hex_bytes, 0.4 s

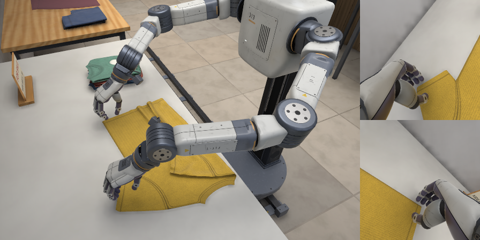R -256 631 732, -2 100 -1, -85 -2 -53, 28, tips 15 25 124, 21 68 125, 4 68 125, -12 68 122, -28 71 109. L -151 632 418, -2 100 0, 100 2 5, 30, tips 15 -24 124, 21 -69 126, 4 -70 126, -12 -70 122, -27 -72 109. Base. Camera 685, 0 67 74, 100 0 0

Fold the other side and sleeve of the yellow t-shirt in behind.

7FB8508488187E97FDB6E8008008008008008008008008008008008008008008007E57BC83B7E381182DAEB800800800800800800800800800800800800800800800800800800
